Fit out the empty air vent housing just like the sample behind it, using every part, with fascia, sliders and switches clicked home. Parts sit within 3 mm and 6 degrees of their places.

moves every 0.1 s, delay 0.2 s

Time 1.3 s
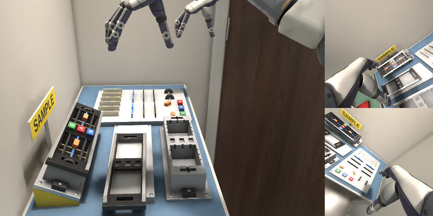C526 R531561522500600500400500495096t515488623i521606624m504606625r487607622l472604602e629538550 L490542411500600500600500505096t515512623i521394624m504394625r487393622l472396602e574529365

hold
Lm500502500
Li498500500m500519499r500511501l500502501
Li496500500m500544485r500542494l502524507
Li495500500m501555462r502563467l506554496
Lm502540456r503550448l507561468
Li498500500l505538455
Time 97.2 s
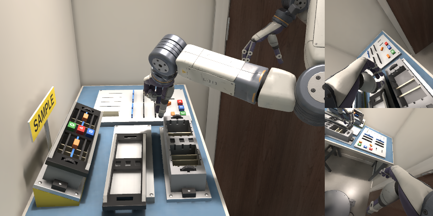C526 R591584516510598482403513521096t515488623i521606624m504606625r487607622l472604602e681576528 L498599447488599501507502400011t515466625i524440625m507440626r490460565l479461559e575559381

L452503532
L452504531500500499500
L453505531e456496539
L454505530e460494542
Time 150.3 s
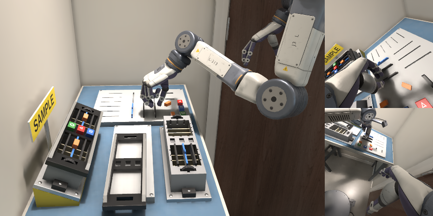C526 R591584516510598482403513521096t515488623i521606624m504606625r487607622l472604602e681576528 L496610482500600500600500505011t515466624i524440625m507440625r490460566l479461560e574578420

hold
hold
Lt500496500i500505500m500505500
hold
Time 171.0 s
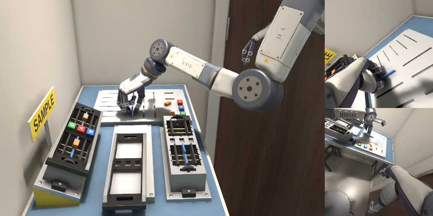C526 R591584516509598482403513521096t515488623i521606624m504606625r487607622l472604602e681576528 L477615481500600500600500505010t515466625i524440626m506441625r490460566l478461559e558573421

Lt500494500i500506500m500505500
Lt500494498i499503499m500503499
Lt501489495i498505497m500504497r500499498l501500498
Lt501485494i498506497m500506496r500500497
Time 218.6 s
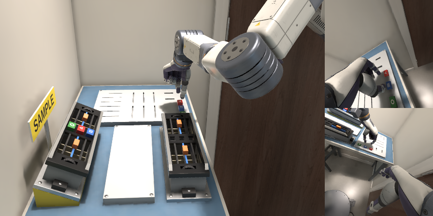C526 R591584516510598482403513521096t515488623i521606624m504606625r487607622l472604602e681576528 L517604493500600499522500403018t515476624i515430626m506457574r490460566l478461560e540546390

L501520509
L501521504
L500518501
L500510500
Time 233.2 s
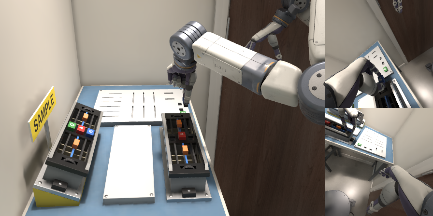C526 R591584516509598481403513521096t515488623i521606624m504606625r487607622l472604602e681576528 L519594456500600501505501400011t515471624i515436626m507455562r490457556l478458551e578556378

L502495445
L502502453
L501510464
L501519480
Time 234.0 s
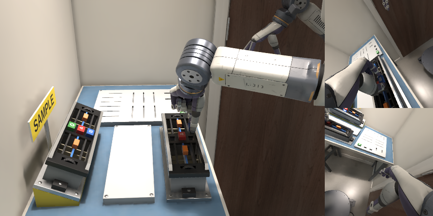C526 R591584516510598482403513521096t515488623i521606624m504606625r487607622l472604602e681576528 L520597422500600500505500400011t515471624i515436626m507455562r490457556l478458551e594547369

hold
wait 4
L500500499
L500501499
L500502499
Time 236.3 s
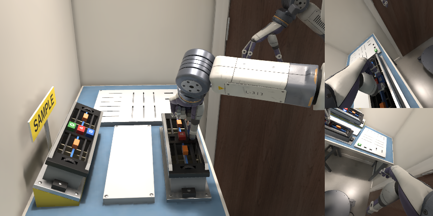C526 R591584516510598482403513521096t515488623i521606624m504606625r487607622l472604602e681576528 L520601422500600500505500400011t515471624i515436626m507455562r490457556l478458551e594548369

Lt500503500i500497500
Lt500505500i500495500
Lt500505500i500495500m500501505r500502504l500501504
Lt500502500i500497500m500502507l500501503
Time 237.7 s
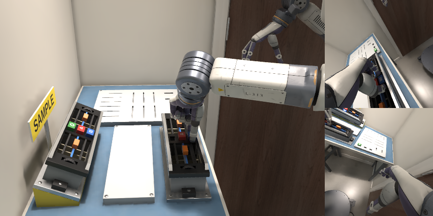C526 R591584516510598482403513521096t515488623i521606624m504606625r487607622l472604602e681576528 L520602422500600500505500400018t515477624i515429626m506457574r490460566l479460559e594548370

L500491501
L500482503
L500479511
L500483521
L499491535
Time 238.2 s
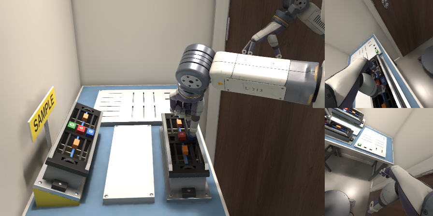C526 R591584516510598482403513521096t515488623i521606624m504606625r487607622l472604602e681576528 L520598423500600500505500400018t515477624i515430626m506457574r490460566l479460559e593548369

L498499544
L498503552
L498504555e475519519
L498504557e473520522
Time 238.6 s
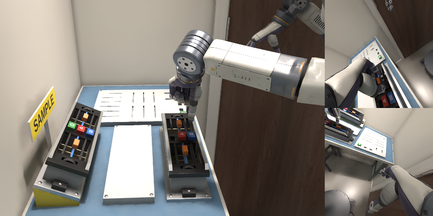C526 R591584516510598482403513521096t515488623i521606624m504606625r487607622l472604602e681576528 L520595437500600500505500400018t515477624i515430626m506457574r490460566l479460559e588549370

L498504556e472520525
L498504554
L498504551
L499509542
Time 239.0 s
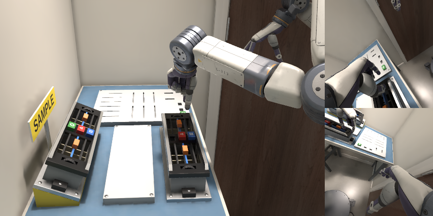C526 R591584516510598482403513521096t515488623i521606624m504606625r487607622l472604602e681576528 L519597459500600500505500400018t515477624i515430626m506457574r490460566l479460559e577557379

L499516532
L500523519
L500526510
L500526504
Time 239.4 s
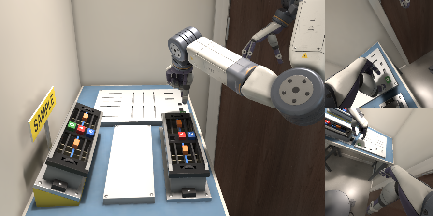C526 R591584516510598482403513521096t515488623i521606624m504606625r487607622l472604602e681576528 L519601475500600500505500400018t515477624i515430626m506457574r490460566l479460559e569563388

L501524501
L501521500
L500517499
L499510499
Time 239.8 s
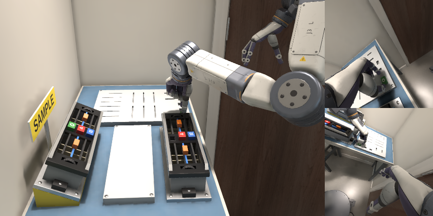C526 R591584516510598482403513521096t515488623i521606624m504606625r487607622l472604602e681576528 L519611477500600500505500400018t515477624i515430626m506457574r490460566l479460559e570565391

L500504500e503503503
hold
Lt500495500i500506500
hold
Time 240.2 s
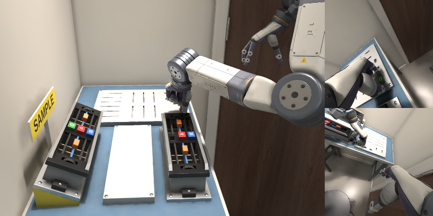C526 R591584516510598482403513521096t515488623i521606624m504606625r487607622l472604602e681576528 L519615477500600500505500400018t515477624i515430626m506457574r490460566l479460559e572566392

Li500507500
hold
Lt500495499i501507498
Lt501489497i502511496m500500497r500500497l500500498
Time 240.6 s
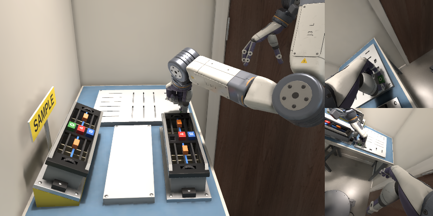C526 R591584516510598482403513521096t515488623i521606624m504606625r487607622l472604602e681576528 L519615477500600500505500400012t515473625i515434626m506457574r490460566l479460559e572566392

Lt501485496i502514495
Lm500500497r500500497l501500497
Lt501485496i502514496m500500497r500500497
Lm500500497l501499498
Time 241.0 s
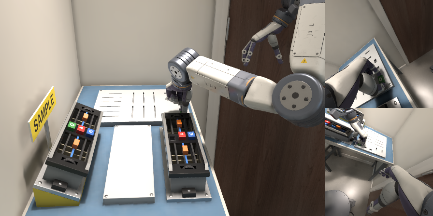C526 R591584516510598482403513521096t515488623i521606624m504606625r487607622l472604602e681576528 L519615477500600500505500400011t515472624i515436625m506457571r490460563l479460557e572566392

Lm500500497r500500497l500500498
hold
L500495500m500500497r500499497l500500498
L500487500
L500479500
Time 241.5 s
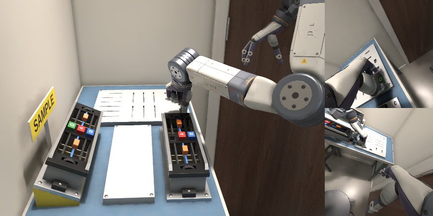C526 R591584516510598482403513521096t515488623i521606624m504606625r487607622l472604602e681576528 L519615477500600500505500400010t515472624i515436625m507456568r490460560l479460554e572566392

L500475500m500500497r500499498l500499498
L500472499
L499472498
L498475494m500498499r500499499l500499499
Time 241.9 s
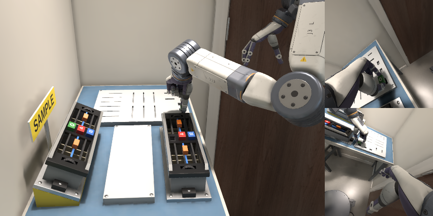C526 R591584516510598482403513521096t515488623i521606624m504606625r487607622l472604602e681576528 L519608477500600500505500400010t515472624i515436625m507456565r490459558l478460552e570565391

L498477488
L497482482
L497488480e505494490
L497494483
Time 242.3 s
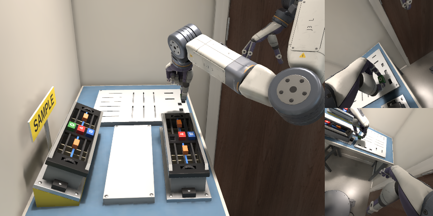C526 R591584516510598482403513521096t515488623i521606624m504606625r487607622l472604602e681576528 L518597474500600500505500400011t515472624i515436625m507455563r490458556l478458551e568562388

L498498491
hold
hold
hold
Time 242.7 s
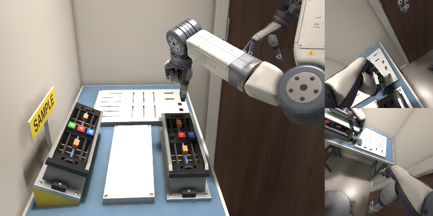C526 R591584516510598482403513521096t515488623i521606624m504606625r487607622l472604602e681576528 L517594468500600500505500400011t515472624i515436625m507455562r490458556l478458551e570560385

L498499491
L497498481
L495498470
L494498464
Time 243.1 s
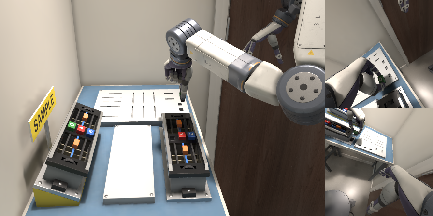C526 R591584516510598482403513521096t515488623i521606624m504606625r487607622l472604602e681576528 L517594467500600500505500400011t515472624i515436625m507455562r490458556l478458551e570560384

L492497456
L491496451
L490496449
L490496449
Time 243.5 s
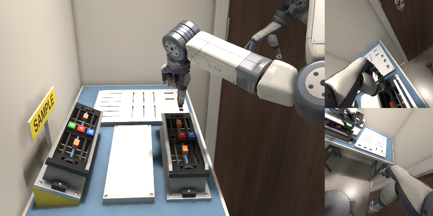C526 R591584516509598482403513521096t515488623i521606624m504606625r487607622l472604602e681576528 L515593453500600500505500400011t515472624i515436625m507455562r490458556l478458551e575556378

L491496451
L492498455
L493505464
L495514474
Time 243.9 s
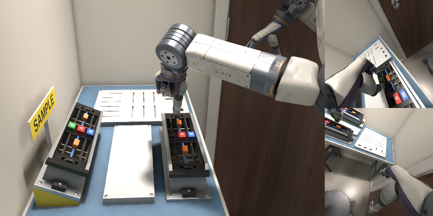C526 R591584516509598481403513521096t515488623i521606624m504606625r487607622l472604602e681576528 L511591433500600501505501400011t515472624i515436625m507455562r490458556l478458551e580550372

L497520486
L499521495
L500513500
hold
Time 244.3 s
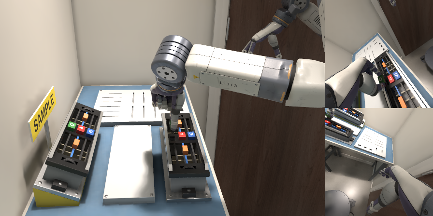C526 R591584516510598482403513521096t515488623i521606624m504606625r487607622l472604602e681576528 L509596422500600501505501400011t515472624i515436625m507455562r490458556l478458551e582549370

hold
L500500500
hold
hold
L500500500
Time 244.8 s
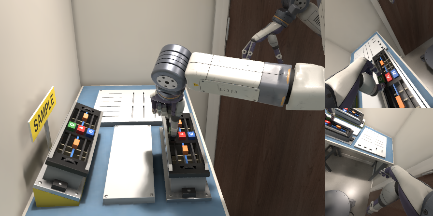C526 R591584516510598482403513521096t515488623i521606624m504606625r487607622l472604602e681576528 L509599422500600500505500400011t515472624i515436625m507455562r490458556l478458551e583550371

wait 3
L499500499
L499501499
L499502500
L500502500
L500502500
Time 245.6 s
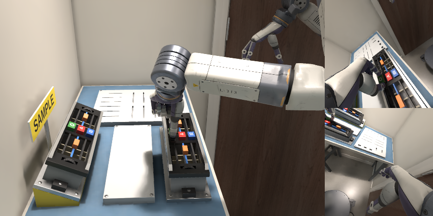C526 R591584516510598482403513521096t515488623i521606624m504606625r487607622l472604602e681576528 L508599421500600500505500400011t515472624i515436625m507455562r490458556l478458551e582550371

L500503500
L500503500
L500503500
hold
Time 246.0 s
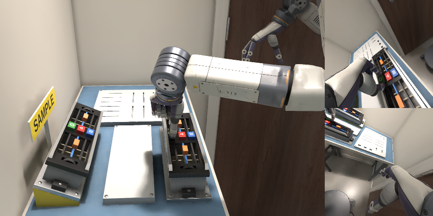C526 R591584516510598482403513521096t515488623i521606624m504606625r487607622l472604602e681576528 L508600422500600500505500400011t515472624i515436625m507455562r490458556l478458551e582550371

hold
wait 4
L500503500
L500506500t502489497i502510497
Lt500496499i500503499
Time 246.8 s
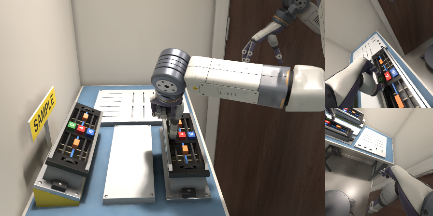C526 R591584516510598482403513521096t515488623i521606624m504606625r487607622l472604602e681576528 L508601422500600500505500400011t515472624i515436625m507455562r490458556l478458551e583550372

Lt500501500i500499500
Lt500503500i500497500
Lt500505500i500496500
hold
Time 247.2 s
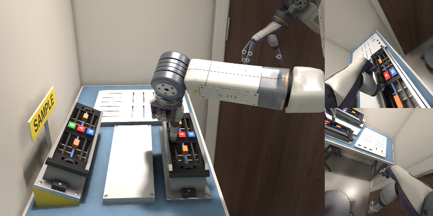C526 R591584516510598482403513521096t515488623i521606624m504606625r487607622l472604602e681576528 L508602422500600500505500400013t515473624i515435625m507455563r490458556l478458551e583551372

Lt500501500i500497500m500501503r500501502l500501502
Lm500502507r500501503l500501503
Lm500502507r500501507l501502506
Lm500501507r500501506l500501504
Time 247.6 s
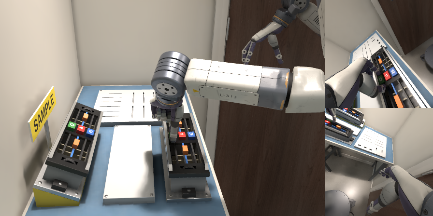C526 R591584516510598482403513521096t515488623i521606624m504606625r487607622l472604602e681576528 L508602422500600500505500400019t515477624i515431625m507455563r490458556l478458551e583551372

Lm500500502l500500502
Lm500500502r500500502l500500502
Lm499500502r500500502
hold
